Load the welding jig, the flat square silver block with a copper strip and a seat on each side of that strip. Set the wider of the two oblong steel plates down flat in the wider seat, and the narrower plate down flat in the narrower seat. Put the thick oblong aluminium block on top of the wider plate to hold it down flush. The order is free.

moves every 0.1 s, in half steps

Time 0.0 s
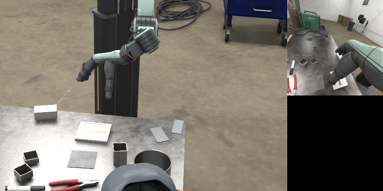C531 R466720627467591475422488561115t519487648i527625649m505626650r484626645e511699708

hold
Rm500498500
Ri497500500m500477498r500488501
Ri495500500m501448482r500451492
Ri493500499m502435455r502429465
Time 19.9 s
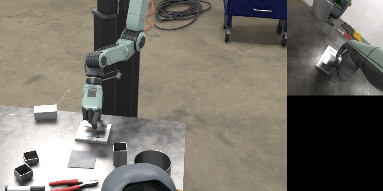C531 R464785658501600499490499401027t523524629i523587631m508554576r486551567e498739767

R494526501501494502500
hold
hold
R501500502
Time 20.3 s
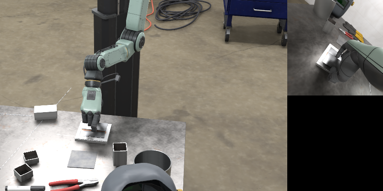C531 R464788658501600499493499400027t523524629i523587631m508554576r486551567e498738766

hold
R501500502498502501500
R501502502
R501504502499500503500
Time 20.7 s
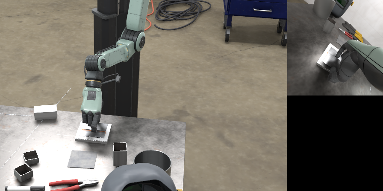C531 R464789659500600498492498400027t523524629i523587631m508554576r486551567e498739767

R501506502t499505498r500501500
R501504502500500500500
hold
R500500500
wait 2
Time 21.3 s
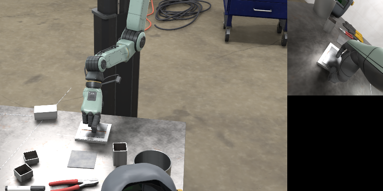C531 R464789659500600498492498400027t522524629i523587631m508554576r486552567e499739768

Rt499503499i500496499
Rt500499500i500499500
Ri500501500
Rt500499500
Rt500499500i500502500
Rt500498500i500503500
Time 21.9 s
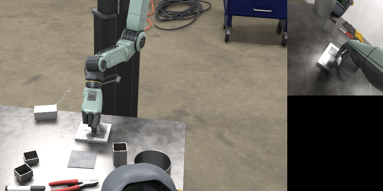C531 R464789659500600498492498400028t522523630i523587631m508554576r486552567e499739768

Ri500504500
Rt500498501
R500496500i500503501
R500490500i499502501
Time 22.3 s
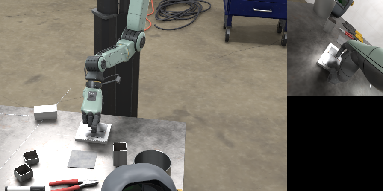C531 R464789659500600498492498400033t522521630i523591631m508554576r486552567e499739768

R498478501497500502500i499500501m500499504r500498503
R496462505487500505500t499501500i499499500m500500507r500497507
R488448511479500507500t500501499i500498499m500500507r500497508
R478442517474500508500t500501499m500500507r500498508
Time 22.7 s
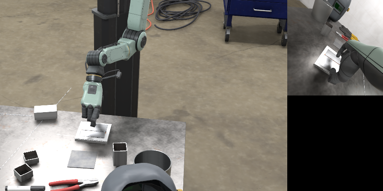C531 R462781659496599489492489401032t522522630i521591631m508554582r486549573e500740772

R476452514481500506500m500499506r500500506
R487478505490500503500m500499505r500500504
Rm500499503
hold
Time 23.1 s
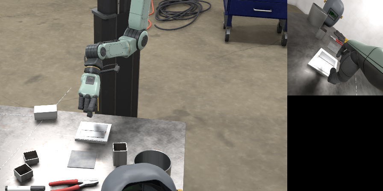C531 R459775661493598480493479402030t522522630i522591631m508553589r486548579e502741776

Rm500500501
Rt500500501i500501502m500500501
Rt500495509i500508512m499501514
Rt500483517i502521518m498514538
